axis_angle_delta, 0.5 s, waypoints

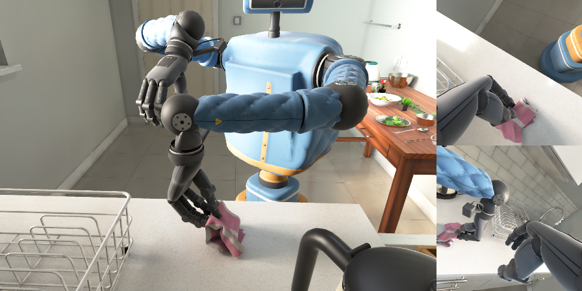R 554 100 1120, 10 6 -99, 95 30 12, 45, tips 17 16 124, 26 77 125, 6 78 125, -15 78 121. L 576 268 962, -31 55 -77, -34 70 63, 0, tips 16 -38 124, 24 -51 125, 6 -50 125, -13 -47 121. Camera 889 635 1346, -60 -67 -43, -74 67 -1

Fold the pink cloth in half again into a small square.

right position: 0.0 0.0 0.0; gripper: 4.5; thumb: 0.0 0.0 0.0; index: 0.0 0.1 0.0; middle: 0.0 0.0 0.0; ring: 0.0 0.0 0.0
left position: 1.3 -2.5 -2.4; rotation: -0.87 -0.49 0.00 13.0; thumb: 0.5 -2.9 -1.3; index: -0.1 1.8 -0.8; middle: 0.0 0.9 -0.5; ring: -0.1 0.0 0.0
